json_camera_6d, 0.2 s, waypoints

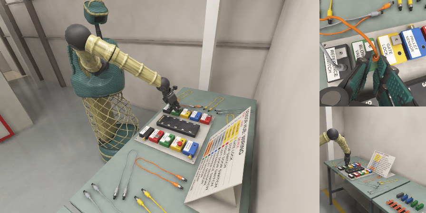R 114 1 1057, 42 58 70, 50 49 -71, 14. Base. Camera 1510, -5 -85 -52
{"arm": {"position": [0.114, 0.001, 1.057], "rotation": [0.759, -0.646, 0.087, 0.501, 0.493, -0.712], "gripper": 0.014}, "base": [0.000, 0.000, 0.000]}

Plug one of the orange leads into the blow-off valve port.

{"arm": {"position": [0.114, 0.006, 1.061], "rotation": [0.759, -0.646, 0.086, 0.500, 0.493, -0.712], "gripper": 0.000}, "base": [0.000, 0.000, 0.000]}
